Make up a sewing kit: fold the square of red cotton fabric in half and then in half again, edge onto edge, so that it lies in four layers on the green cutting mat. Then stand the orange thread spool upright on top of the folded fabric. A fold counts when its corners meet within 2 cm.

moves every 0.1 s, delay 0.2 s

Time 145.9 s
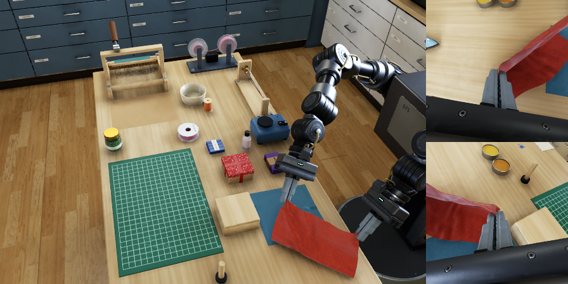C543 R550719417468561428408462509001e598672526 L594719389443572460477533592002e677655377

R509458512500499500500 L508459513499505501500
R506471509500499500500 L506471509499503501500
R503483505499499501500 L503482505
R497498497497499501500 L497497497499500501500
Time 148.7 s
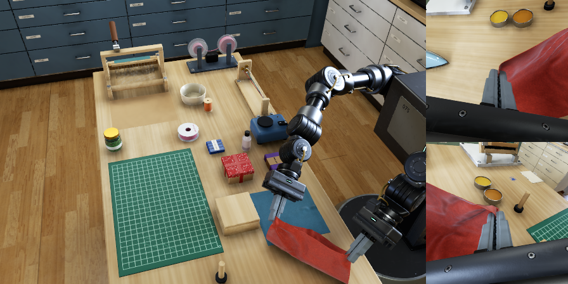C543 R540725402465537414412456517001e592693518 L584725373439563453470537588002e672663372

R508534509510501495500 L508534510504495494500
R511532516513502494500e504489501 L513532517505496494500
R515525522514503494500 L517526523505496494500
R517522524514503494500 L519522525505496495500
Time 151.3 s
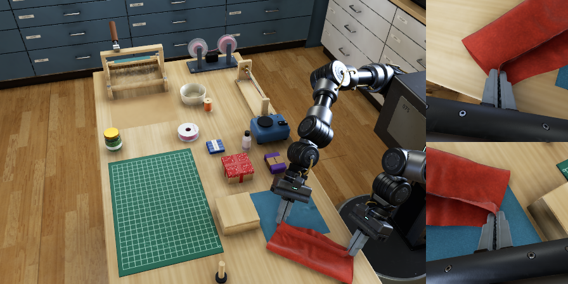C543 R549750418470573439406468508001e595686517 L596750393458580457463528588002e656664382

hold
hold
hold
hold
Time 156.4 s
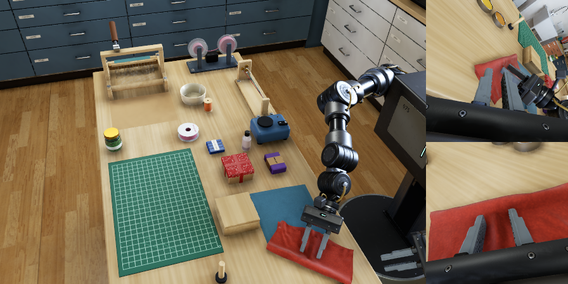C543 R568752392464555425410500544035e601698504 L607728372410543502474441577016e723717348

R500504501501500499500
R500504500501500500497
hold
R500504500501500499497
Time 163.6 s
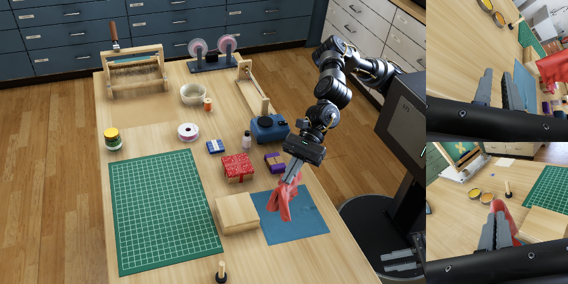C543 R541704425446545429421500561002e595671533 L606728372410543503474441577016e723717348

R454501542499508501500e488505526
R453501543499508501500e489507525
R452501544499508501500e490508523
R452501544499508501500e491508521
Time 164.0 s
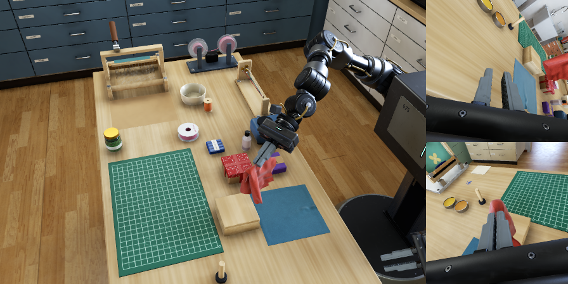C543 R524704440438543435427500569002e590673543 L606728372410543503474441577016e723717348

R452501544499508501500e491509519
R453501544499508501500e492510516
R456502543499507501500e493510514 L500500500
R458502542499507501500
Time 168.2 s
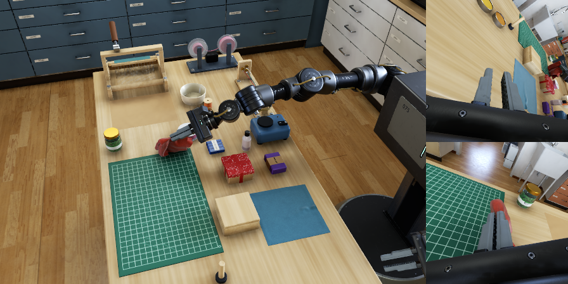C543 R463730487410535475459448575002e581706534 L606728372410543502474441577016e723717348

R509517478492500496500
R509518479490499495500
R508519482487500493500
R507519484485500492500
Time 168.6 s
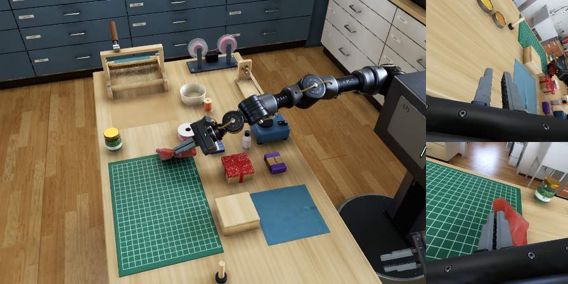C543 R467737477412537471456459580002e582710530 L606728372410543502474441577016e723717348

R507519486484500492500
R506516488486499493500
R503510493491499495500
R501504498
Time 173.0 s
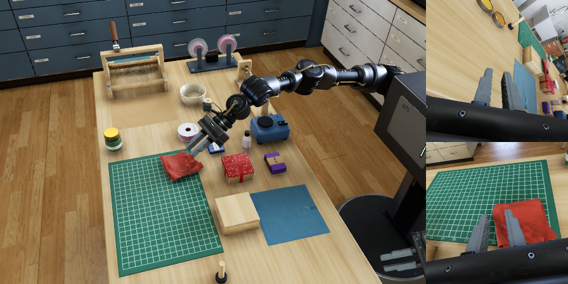C543 R481727478427555460452501588025e580694546 L606728373410543503474441577016e723717348

R518500544504508490500
R515501537503507492500
R510501522502504495500
R504502508
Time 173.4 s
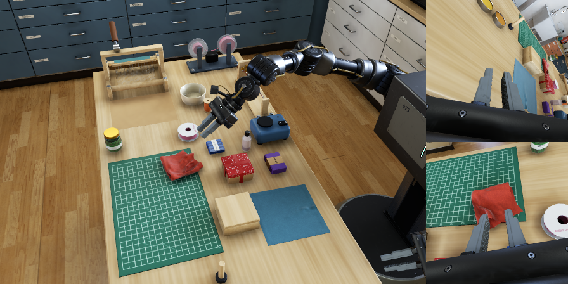C543 R489725496430566472463500593025e580687559 L606728372410543503474441577016e723717348

hold
hold
hold
R495509497500501501495
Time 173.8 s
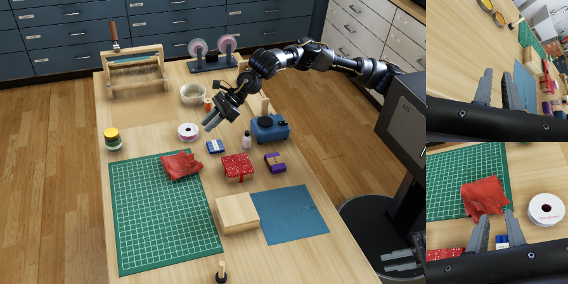C543 R490725499432568474465500594025e580687560 L606728372410543502474441577016e723717348

R490520493499502503500
R485532488499502504500
R482536485498503505500
R484533486498503505500
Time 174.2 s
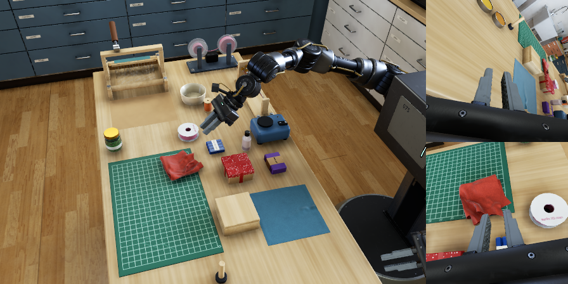C543 R488731497429566475466500594020e579692558 L607728372410543502474441577016e723717348

R487525490499502504500
R493513495
R498504499
hold
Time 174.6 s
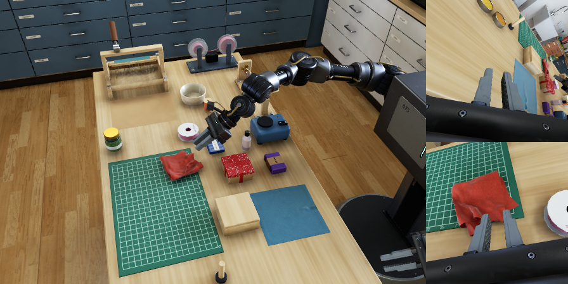C543 R482743492425562476469500595020e578701552 L606728372410543502474441577016e723717348

hold
hold
hold
hold
R500499500
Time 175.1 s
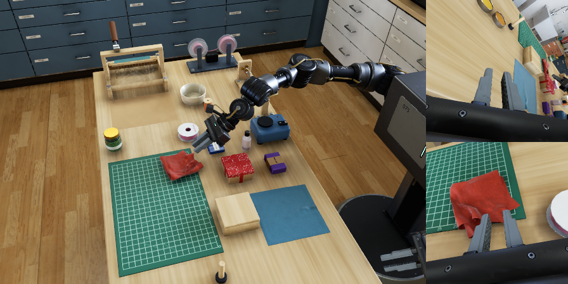C543 R481743492425562476469500595020e578701552 L606728372410543502474441577016e723717348

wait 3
R495504498
R490509497
R489514496
R490515497
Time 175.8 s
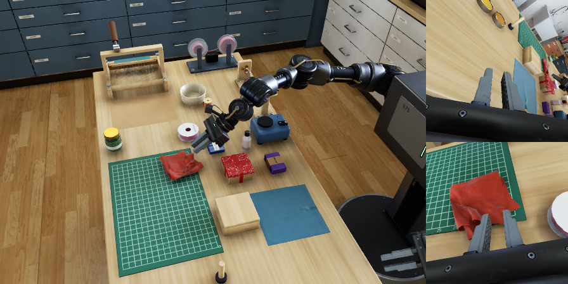C543 R479745491425562476469500595020e578702549 L607728372410543502474441577016e723717348

R493514497
R495511498
R498506499
hold
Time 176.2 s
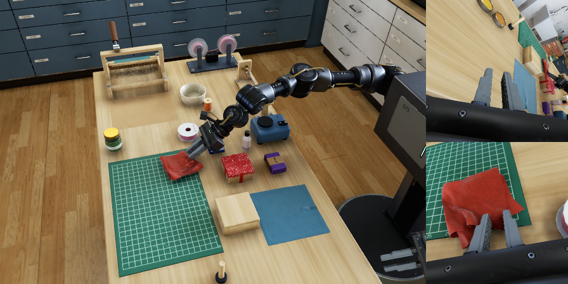C543 R476751490425562476469500595020e578707543 L606728372410543502474441577016e723717348

hold
hold
R500502500500500500497
R500502501500500500496
R500502501500500499508
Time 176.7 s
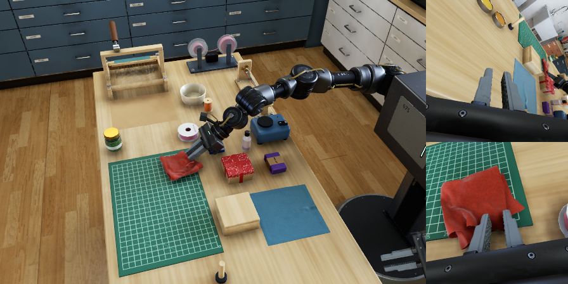C543 R476751490425561476469500595020e578707544 L607728372410543502474441577016e723717348

R500502501500501499497
hold
R500502500500500500497
hold
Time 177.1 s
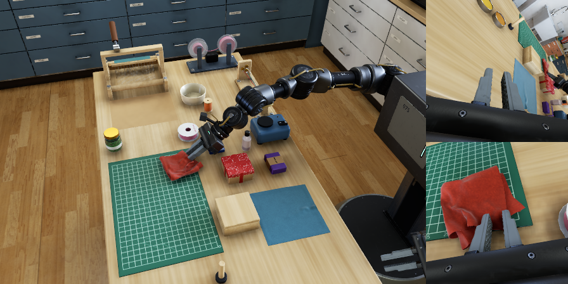C543 R476751490425561476470500595015e578707543 L607728372410543502474441577016e723717348

R499502501501500500497
hold
R500502501500500499497
hold
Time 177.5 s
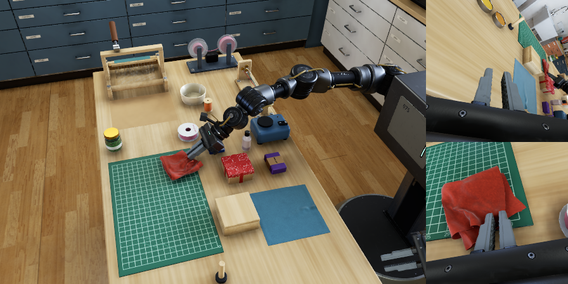C543 R476751490424561476470500595008e578707543 L607728372410543502474441577016e723717348

hold
hold
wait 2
R498496501500499501500
R495491501500498502500
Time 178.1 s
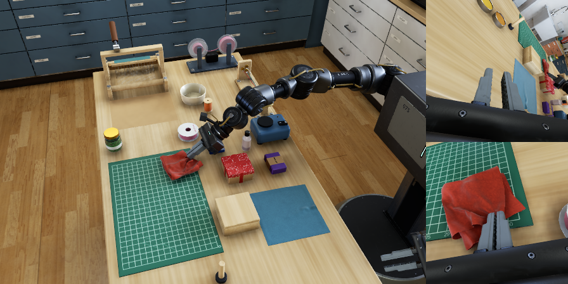C543 R476751490425561476470500595002e578707544 L607728372410543502474441577016e723717348

R494487501500498502500
R495486500499498502500
R497491500
hold
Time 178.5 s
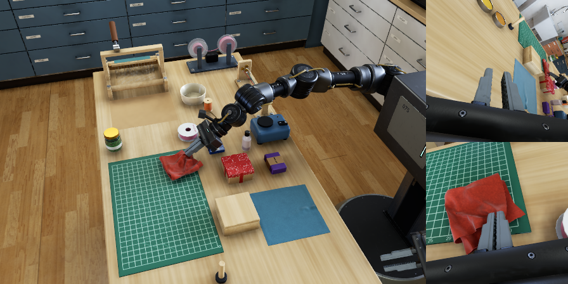C543 R474746490424559473467500594002e578706543 L606728372410543502474441577016e723717348

hold
hold
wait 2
R495501503501496502500
R490502505502492505500
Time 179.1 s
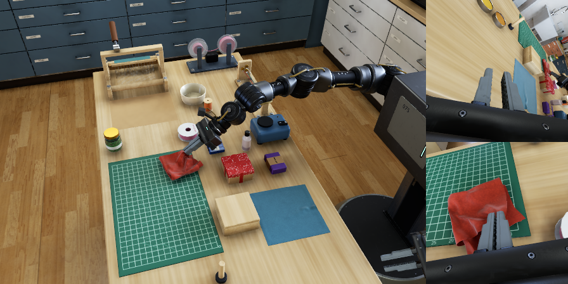C543 R474746490424559473467500594002e579705543 L606728372410543502474441577016e723717348

R487502506501490506500
R488502505501491506500
R493500503501494504500
hold
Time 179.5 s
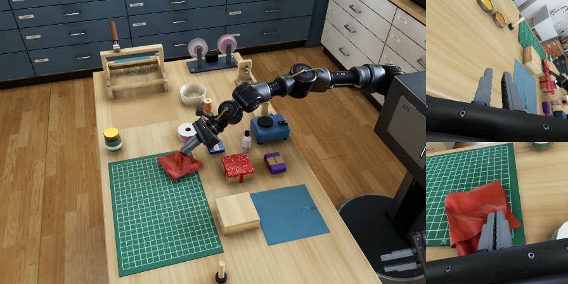C543 R470746492423554466457496590002e577708546 L606728372410543502474441577016e723717348

hold
hold
R498506501
R497512501
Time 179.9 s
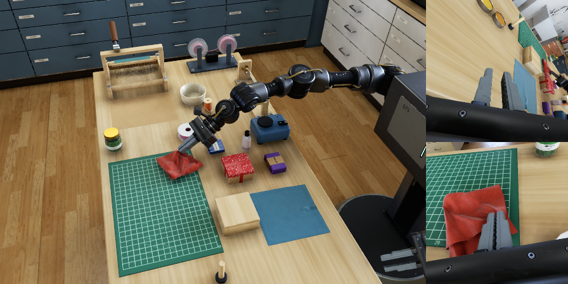C543 R468746492423553463454494588002e577709547 L606728372410543502474441577016e723717348

R498510501
hold
hold
hold
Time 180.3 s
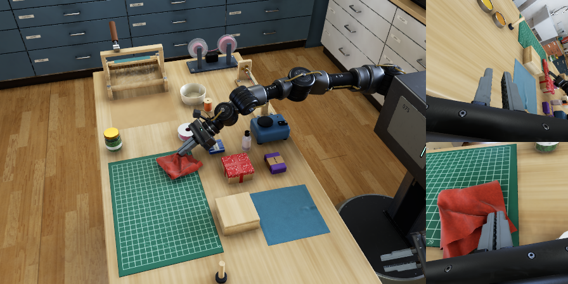C543 R468750493423553463454494588002e577711546 L606728372410543502474441577016e723717348

hold
R500500500500500500516
hold
hold
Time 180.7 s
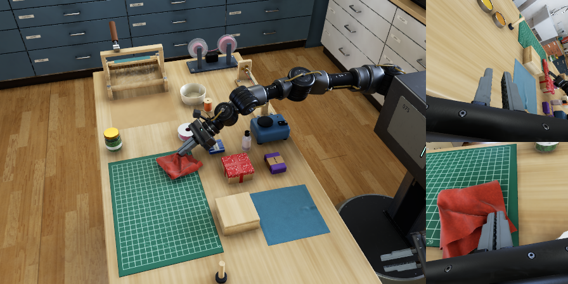C543 R468750493423553463454494588003e577711546 L606728372410543502474441577016e723717348

hold
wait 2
R504491502500500498500
R508483503500499496500
R513480502500498493500
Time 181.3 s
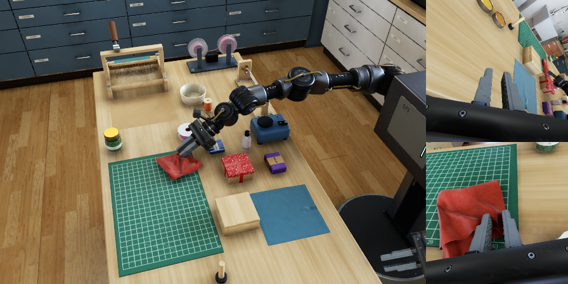C543 R468750493424553463454494588018e577710547 L606728372410543502474441577016e723717348

R519486499501497491500
R526490491502496489500
R531494485502495487500
R532498481501495488500
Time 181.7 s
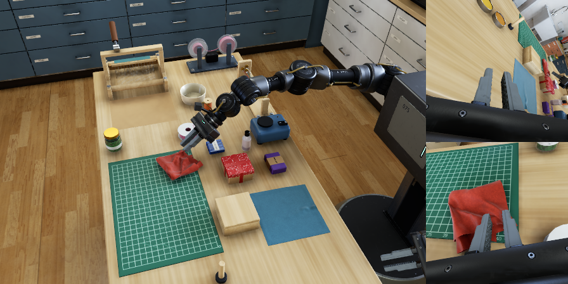C543 R475742492432562461450499587018e578702548 L606728372410543502474441577016e723717348

R528502483501496491500
R523508486501497494500
R517509489501498495500
R510506494
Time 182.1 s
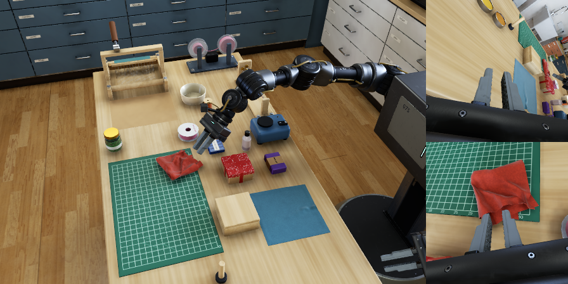C543 R487743485443571459445505584018e579698547 L606728372410543502474441577016e723717348

hold
hold
hold
hold
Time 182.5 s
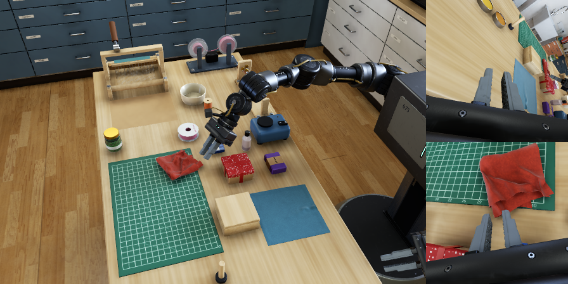C543 R490745484445573459445505583018e579698547 L606728372410543503474441577016e723717348

R500500500500500500510
hold
hold
hold
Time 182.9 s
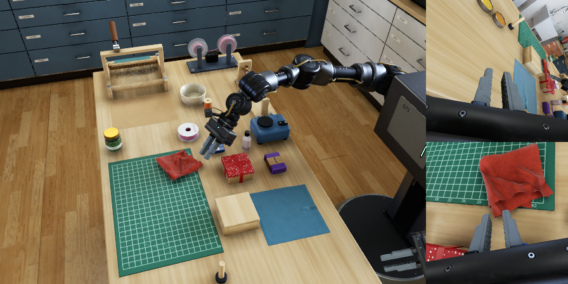C543 R490745484445573459445505583028e579698547 L606728372410543502474441577016e723717348

R499500500
R497504497
R494508495500499500500
R493512494
R492513494500499500500
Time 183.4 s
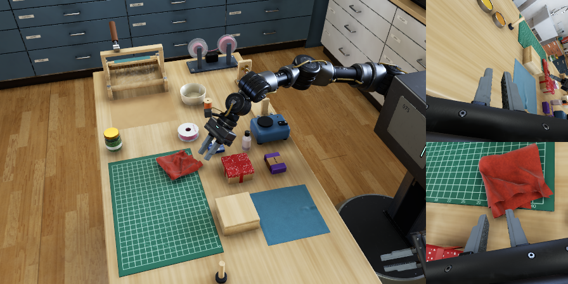C543 R489746483446573459445506583028e580700543 L606728372410543502474441577016e723717348

R493512495e506512476
R495508496e504510481
R497504498e503506489
Re501502496
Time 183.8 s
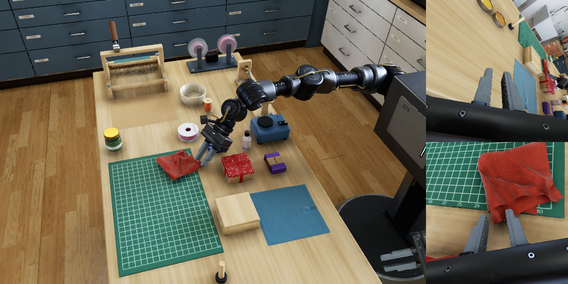C543 R486751481446573458443506582028e582704534 L606728372410543502474441577016e723717348

hold
hold
R500500501500500500497
hold
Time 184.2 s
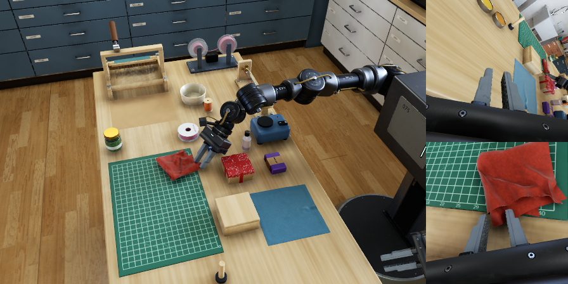C543 R486751480446573458443506582028e582705533 L606728372410543502474441577016e723717348

hold
R500499500500500500497
hold
R500500500500500501497
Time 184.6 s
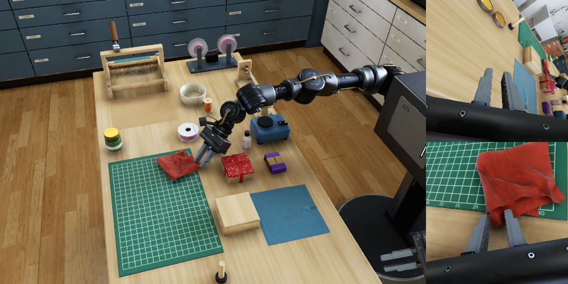C543 R486751480446573458443506582022e582705533 L606728372410543502474441577016e723717348

R500500500
R500500500500500500497
hold
R500500499500500500497
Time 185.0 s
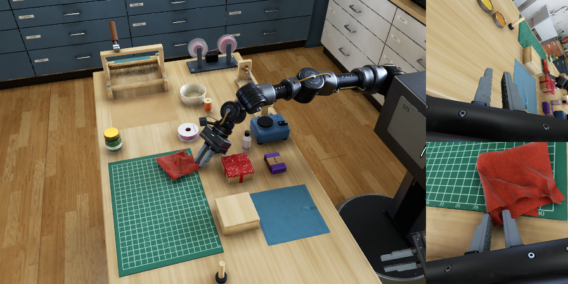C543 R485751480446573458443505582016e582705534 L606728372410543502474441577016e723717348

hold
R500500501500500500497
hold
R500499500500500500497
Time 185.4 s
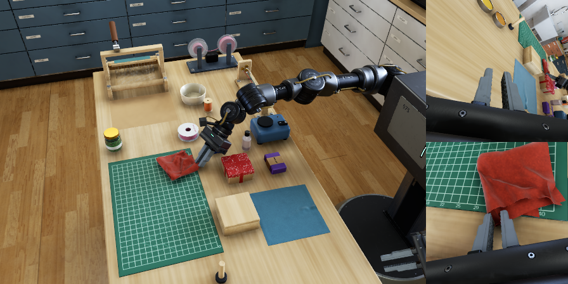C543 R485751480446573458443505582009e582705533 L606728372410543502474441577016e723717348

hold
R500500500500500500497
R500500501
hold
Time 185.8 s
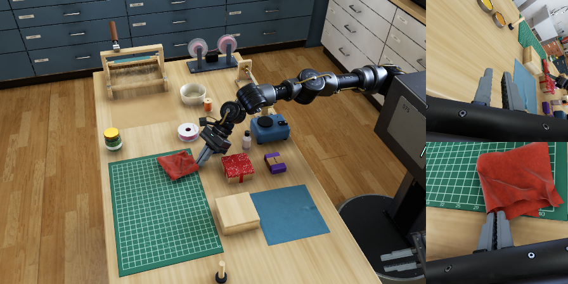C543 R485751480446573458443505582002e582705533 L606728372410543502474441577016e723717348

hold
hold
R501500496497499500508
R502497492493498501500
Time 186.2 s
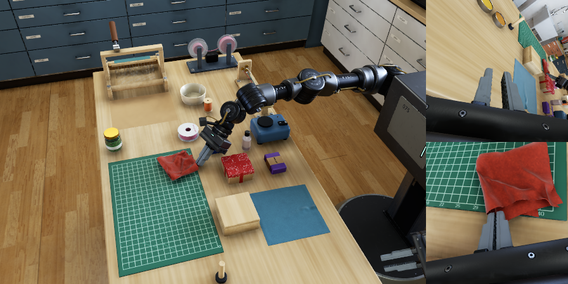C543 R485751480446573458444505582001e582705533 L606728372410543502474441577016e723717348

R502496489491498501500
R500495489491498501500
R500497488493498500500
R500499489495498500500
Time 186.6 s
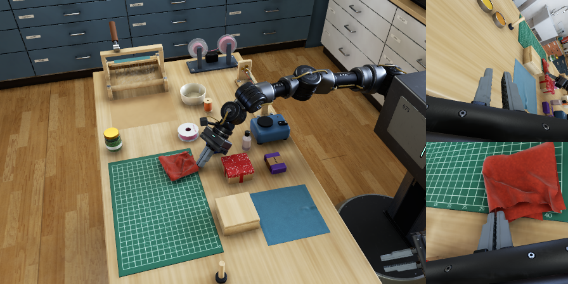C543 R486750477446568451442512580002e579706540 L606728372410543502474441577016e723717348

hold
hold
R500499500499500500500
hold
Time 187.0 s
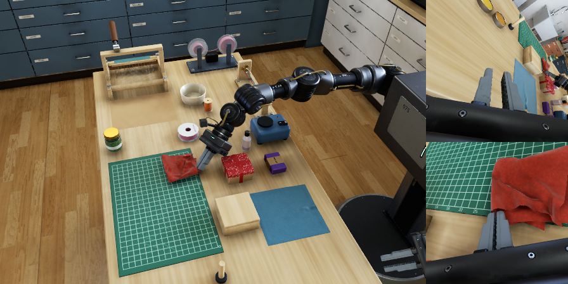C543 R486750474447565445440517578002e579707540 L606728372410543502474441577016e723717348

R500500500
hold
R498500501500500501500
R495500501499501503500
R492500501499502504500
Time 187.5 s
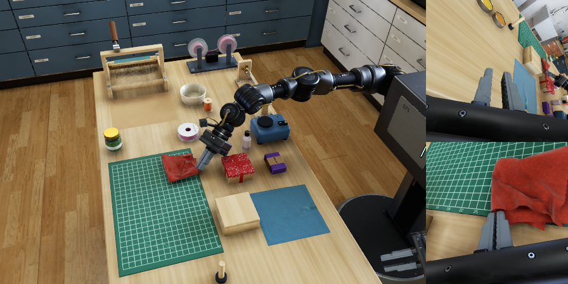C543 R486750473447565445440517578002e579707540 L606728372410543502474441577016e723717348

R490500502498503505500
R489499502498503505500
R490500503498503505500
R493500501499502504500
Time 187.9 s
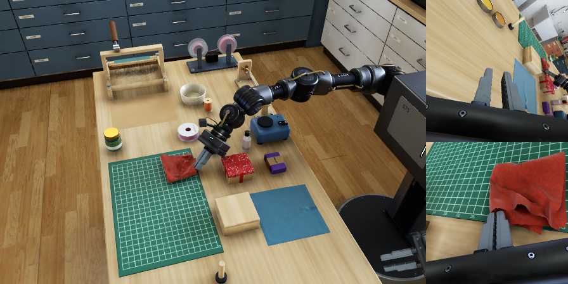C543 R482750474442560446442515580002e578709542 L606728372410543502474441577016e723717348

hold
R499499500
hold
hold
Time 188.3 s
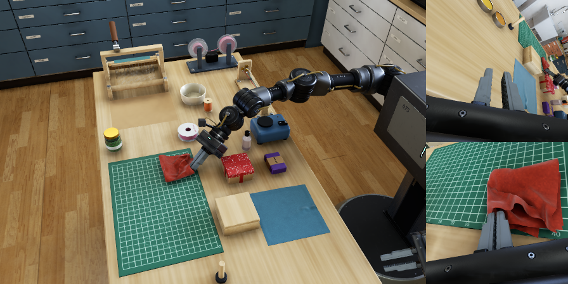C543 R480750474438557446443514581002e578710542 L606728372410543502474441577016e723717348

R500500500500500500511
hold
hold
hold
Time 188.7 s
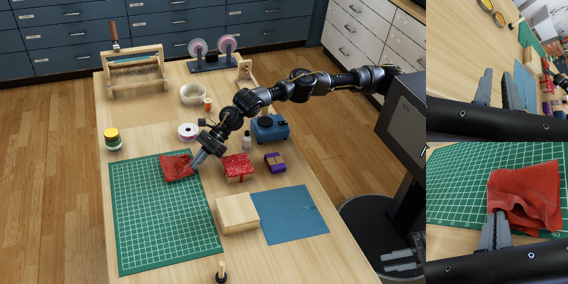C543 R480750474438557446443514581009e578710542 L606728372410543502474441577016e723717348

hold
hold
R505498503501500500500
R509495506503501501500
R508489511505503501500
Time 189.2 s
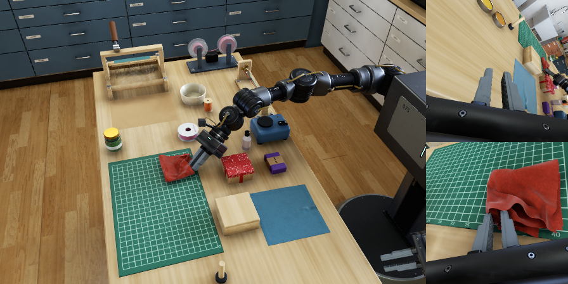C543 R481749475438558447443513581013e578710544 L606728372410543503474441577016e723717348

R506486513506505501500
R504485513506506502500
R502486513505506502500
R501491509
